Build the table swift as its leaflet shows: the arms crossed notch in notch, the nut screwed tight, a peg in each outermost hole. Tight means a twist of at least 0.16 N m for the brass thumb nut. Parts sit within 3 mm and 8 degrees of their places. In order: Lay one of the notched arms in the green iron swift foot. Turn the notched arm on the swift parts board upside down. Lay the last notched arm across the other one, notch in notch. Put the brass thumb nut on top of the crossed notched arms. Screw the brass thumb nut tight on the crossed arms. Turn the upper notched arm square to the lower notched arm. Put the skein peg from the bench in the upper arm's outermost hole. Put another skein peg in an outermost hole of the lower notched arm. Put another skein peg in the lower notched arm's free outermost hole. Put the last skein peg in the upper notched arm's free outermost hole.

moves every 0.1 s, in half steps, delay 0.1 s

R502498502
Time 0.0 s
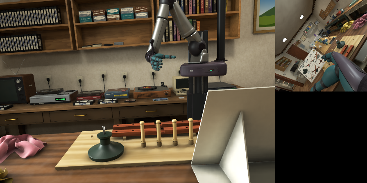C511 R537508502571507430430513430096t515488623i521606624m504606625r487607622l472604602e551423565

B502498500
B507491500
B514482500
R494502499 B522473500
B528465500
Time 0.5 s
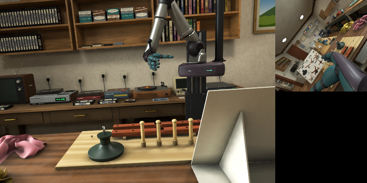C511 R532508500571507430430513430096t515488623i521606624m504606625r487607622l472604602e547423563

B532459500
B536454500
B539451500
B541449501
B541449501
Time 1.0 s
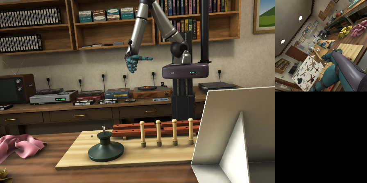C511 R502508490571507430430514430096t515488623i521606624m504606625r487607622l472604602e519423553

B539451500
B536454500
B533458500
B529464500
B523472500
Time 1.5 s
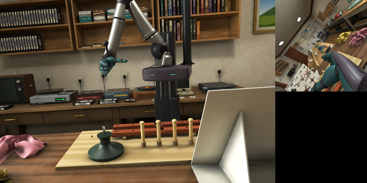C511 R471508479571507430430514430096t515488623i521606624m504606625r487607622l472604602e488423542

B516480500
B509488500
hold
hold
hold
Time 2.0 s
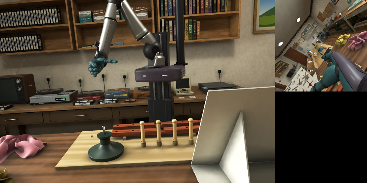C511 R462508476571507430430514430096t515488623i521606624m504606625r487607622l472604602e476423538

hold
hold
hold
hold
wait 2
Ri501500500m501500500r500484501l500495502
